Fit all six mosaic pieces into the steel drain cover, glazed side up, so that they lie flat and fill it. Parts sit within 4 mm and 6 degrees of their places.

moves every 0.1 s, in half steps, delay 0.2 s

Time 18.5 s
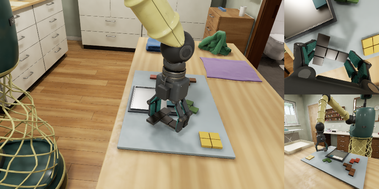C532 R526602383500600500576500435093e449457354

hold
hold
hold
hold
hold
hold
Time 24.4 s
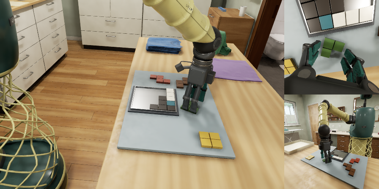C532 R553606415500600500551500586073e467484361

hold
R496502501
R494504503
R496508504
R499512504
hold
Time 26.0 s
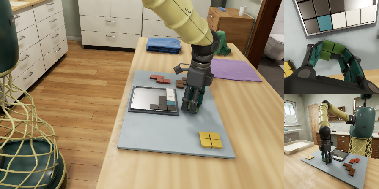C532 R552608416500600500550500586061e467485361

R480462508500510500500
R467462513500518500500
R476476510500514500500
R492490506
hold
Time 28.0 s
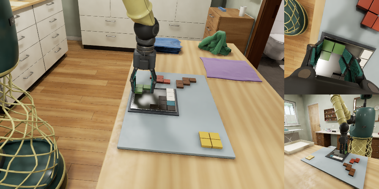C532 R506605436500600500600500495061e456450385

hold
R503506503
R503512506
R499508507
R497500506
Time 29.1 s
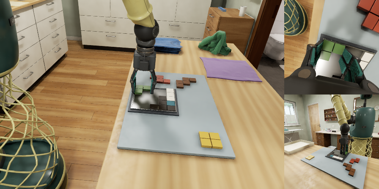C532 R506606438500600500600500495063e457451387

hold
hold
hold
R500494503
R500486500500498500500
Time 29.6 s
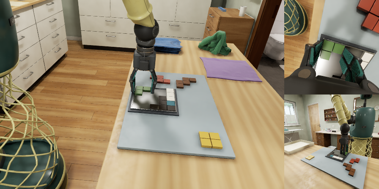C532 R506606438500600500600500495066e457451387

R506478508500486500500
R514472523500468500500
R523478540500448500506e510522476
R530488552500428500500
R537496557500418500500
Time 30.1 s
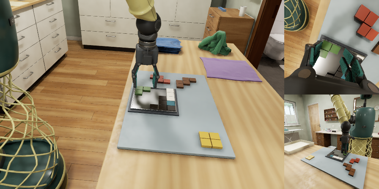C532 R509601443500600500598500519066e457452383

R538498561500414500500
R537500559500414500500
R535504558501414499500e533556501
R534510557501418499500e533558504
R528520551501426499500
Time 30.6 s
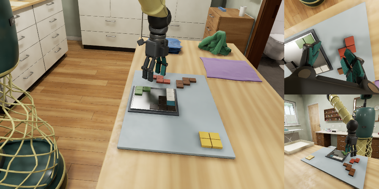C532 R520601461500600500546500589072e465467383

R520524540501444499500
R511518523500468500500
R504510510500486500500
hold
hold
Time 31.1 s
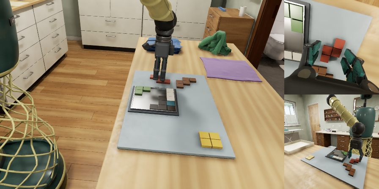C532 R524605468500600499511501599072e471477387

hold
R497510500
R496520501500500500483
R497516503
hold
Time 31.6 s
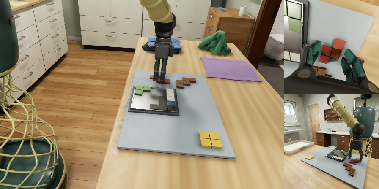C532 R524607468500600500511500599071e472478387

hold
R499498499
R499486499501500499493
R499470499501502499500
R490462487500516500500
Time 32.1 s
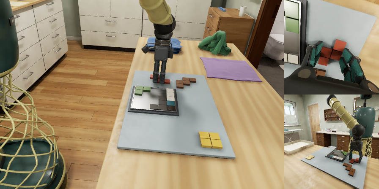C532 R524607468500600500511500599061e471477387

R484462479499526501500
R489476483500520500500
hold
hold
hold
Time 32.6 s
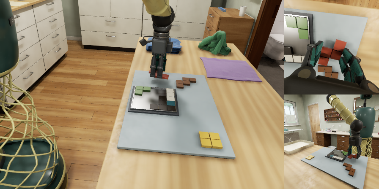C532 R522600464501600500525500597061e468471384

R494498489500512500500e497500489
R486498472500530500500
R479500450500552500500
R472500432500570500500
R468498425500580500500
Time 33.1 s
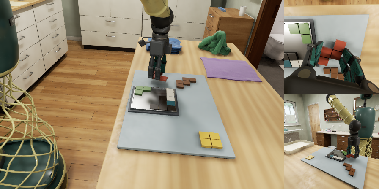C532 R518601456501600500553499585061e465467381

R465494422499582501500e465454473
R466494421499582501500e465456476
R466500421499582501500e465454487
R470506428499576501500
R475512441499566501500
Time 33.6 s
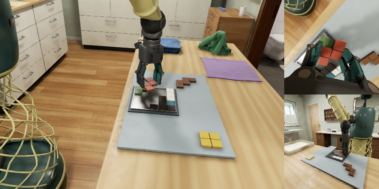C532 R509600434500600500597500523061e456454374

R484514462499544501500
R493510482500520500500
R497506494500506500500
hold
hold
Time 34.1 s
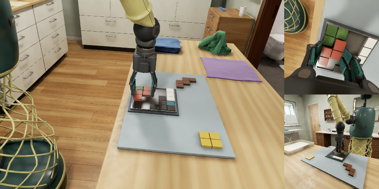C532 R506603427500600500600500494061e453450375

R500498503
hold
hold
R497512503
R499522504
R499518504
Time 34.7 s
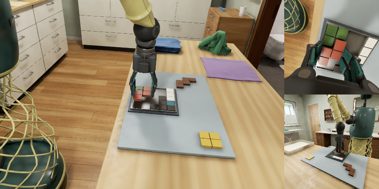C532 R506603427500600500600500495061e453451376

R497504503
hold
hold
hold
hold
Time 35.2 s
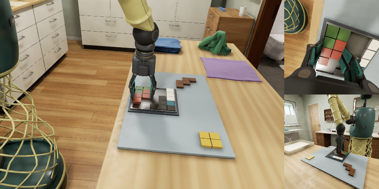C532 R506606428500600500600500495061e455452377

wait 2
R500500500
R499500499500502500500
hold
R499500501
hold
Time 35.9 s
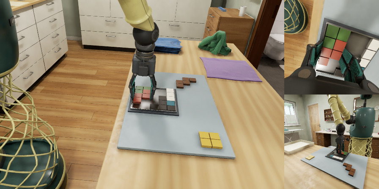C532 R506607427500600500600500494061e455452377

hold
R500500500500500500514
R500500500500500500505
hold
hold
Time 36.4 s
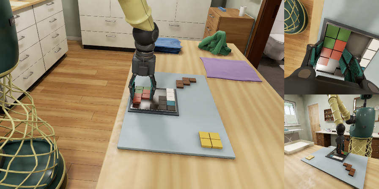C532 R506607428500600500600500494066e455452377

hold
R500488503
R504478507
R521472518
R542472531500500500506
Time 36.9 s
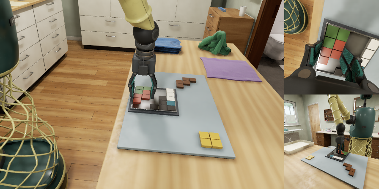C532 R506604428500600500600500494066e454451377

R565482545e524524518
R581496555e537538531
R588502560e541546541
R589504561e541550544
R589506561500498497500e540554548
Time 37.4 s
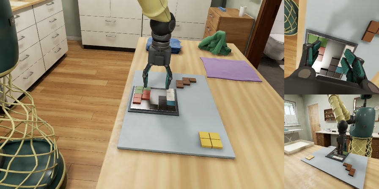C532 R527601442499600500600501494072e461458384

R589508561e538556552
R582514560e537558554
R571518551
R545518534
R520514517
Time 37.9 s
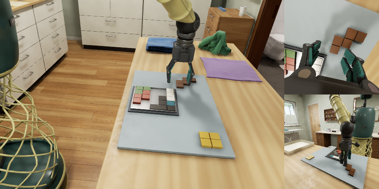C532 R547604456499600500600501495072e471474397

R504508507
R500502503
R500500500500500500500
hold
hold
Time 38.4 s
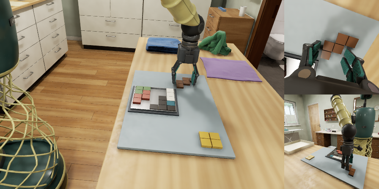C532 R550606459500600500600500495072e473477400

hold
hold
R501510501
R500518503500500500482
R500514503
hold
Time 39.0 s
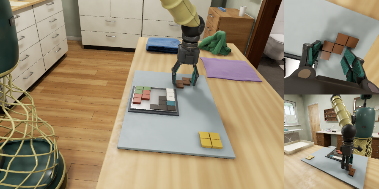C532 R550608459500600500600500495066e473478401

R500500503
R500498503
R500484500
R497470497500502500504
R492460494500514500500
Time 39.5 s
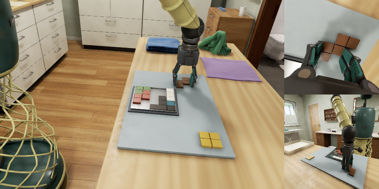C532 R550607459500600500600500495061e473478401

R487460490500526500500
R492474494500520500500
R497492497
R500500500
hold
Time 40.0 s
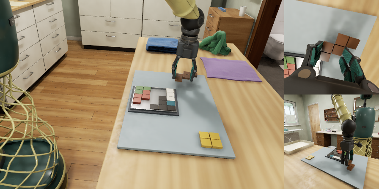C532 R548600457500600500598500481061e470471400

hold
hold
hold
hold
R494498494500516500500
R486498486500534500500
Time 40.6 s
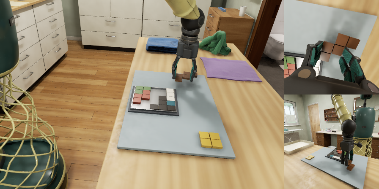C532 R548600457500600500598500481061e470471400

R472498477500558500500e484468504
R463500469500580500500e477456511
R460498463500590500500e473450521
R459496462499592501500e473452527
R462498459499592501500e473456530
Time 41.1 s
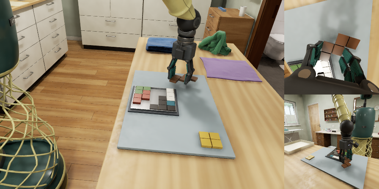C532 R542600451500600501576500435061e465461403

R463500458499594501500e475460534
R463498458500594500500e473462535
R463496460500594500500e473462538
R462496462499594501500e474468542
R460496463499592501500e476472544
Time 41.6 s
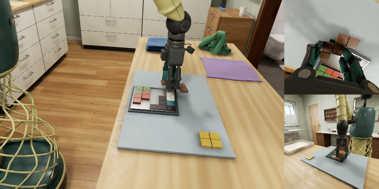C532 R531600440500600501495501400061e458450412

R460500463499592501500e476476544
R463500463499594501500e479480544
R462502462499594501500
R462504462500592500500
R463508463500584500500
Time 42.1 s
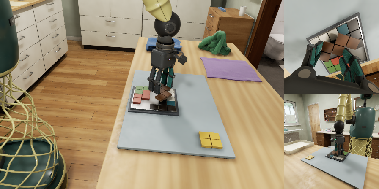C532 R520600428500600500413500451061e452444423

R468510467499572501500
R479512482497546500500
R490510493497522500500
R496506496
R499502499500502500500
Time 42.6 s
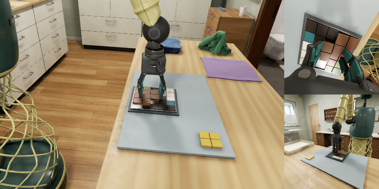C532 R513603422500600500400500503061e450443431

hold
hold
R501506501
R503514500500498500500
R503510497
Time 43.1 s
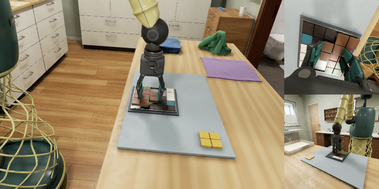C532 R513604421500600500400500506061e450444431

R500502497
R499498499
hold
hold
hold
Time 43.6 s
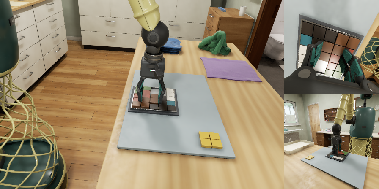C532 R513606421500600500400500505061e451445430

hold
R499498501500500500514
R500498500500500500505
R500500500
hold
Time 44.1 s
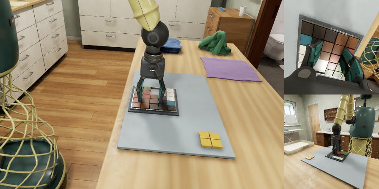C532 R513606421500600500400500505073e451445430

hold
hold
R500494500
R501486499
R510480487
R525478472
